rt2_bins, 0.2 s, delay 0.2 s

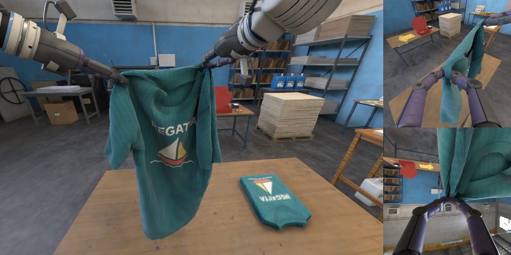R 518 -172 802, 93 13 -34, -13 99 0, 0, tips 0 -6 147, 0 8 148. L 509 71 767, 57 -68 -46, -77 -64 0, 0, tips 0 6 147, 0 -9 148. Base. Head -13 24. Camera 105 -20 804, 89 -20 -41, -22 -98 0

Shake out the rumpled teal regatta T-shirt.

0 128 128 128 128 128 128 255 128 128 128 128 128 128 128 128 128 128 129 128 255 128 128 128 128 128 128 128 128 128 128 128
